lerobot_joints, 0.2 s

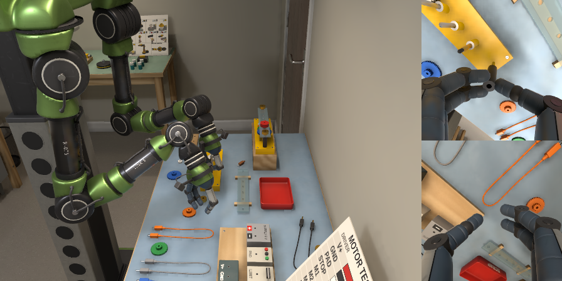R joints -24 -15 134 -36 -97 -128, 373 -163 116, 0 -1 -100, -77 64 -1, 24, tips 0 -21 146, 12 20 146, -12 20 146. L joints -24 -11 127 13 -84 161, 375 65 91, -7 6 -100, 69 -72 -10, 5, tips 0 12 129, 12 -11 130, -12 -11 130. Torso joints 596. Base. Camera 499 -1005 851, -9 85 -51, 100 7 -5
{"right_j1.pos": -23.8, "right_j2.pos": -14.6, "right_j3.pos": 133.7, "right_j4.pos": -35.9, "right_j5.pos": -96.9, "right_j6.pos": -128.0, "right_grip.pos": 19, "right_thumb_x.pos": 0.0, "right_thumb_y.pos": -20.9, "right_thumb_z.pos": 145.6, "right_index_x.pos": 11.5, "right_index_y.pos": 20.3, "right_index_z.pos": 146.4, "right_middle_x.pos": -11.5, "right_middle_y.pos": 19.9, "right_middle_z.pos": 146.3, "left_j1.pos": -24.4, "left_j2.pos": -11.3, "left_j3.pos": 127.4, "left_j4.pos": 12.7, "left_j5.pos": -83.9, "left_j6.pos": 160.6, "left_grip.pos": 4, "left_thumb_x.pos": 0.0, "left_thumb_y.pos": 11.5, "left_thumb_z.pos": 129.5, "left_index_x.pos": 11.5, "left_index_y.pos": -10.7, "left_index_z.pos": 130.1, "left_middle_x.pos": -11.5, "left_middle_y.pos": -11.2, "left_middle_z.pos": 130.3, "t1.pos": 596.4, "forward.pos": 0.0, "left.pos": 0.0, "turn_left.pos": 0.0}

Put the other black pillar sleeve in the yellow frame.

{"right_j1.pos": -23.8, "right_j2.pos": -14.6, "right_j3.pos": 133.7, "right_j4.pos": -35.9, "right_j5.pos": -96.9, "right_j6.pos": -128.0, "right_grip.pos": 19, "right_thumb_x.pos": 0.0, "right_thumb_y.pos": -20.8, "right_thumb_z.pos": 145.5, "right_index_x.pos": 11.5, "right_index_y.pos": 20.8, "right_index_z.pos": 146.4, "right_middle_x.pos": -11.5, "right_middle_y.pos": 20.4, "right_middle_z.pos": 146.4, "left_j1.pos": -24.5, "left_j2.pos": -11.6, "left_j3.pos": 126.6, "left_j4.pos": 12.7, "left_j5.pos": -82.7, "left_j6.pos": 160.4, "left_grip.pos": 0, "left_thumb_x.pos": 0.0, "left_thumb_y.pos": 9.1, "left_thumb_z.pos": 128.0, "left_index_x.pos": 11.5, "left_index_y.pos": -8.4, "left_index_z.pos": 129.0, "left_middle_x.pos": -11.5, "left_middle_y.pos": -7.5, "left_middle_z.pos": 129.0, "t1.pos": 596.4, "forward.pos": 0.0, "left.pos": 0.0, "turn_left.pos": 0.0}
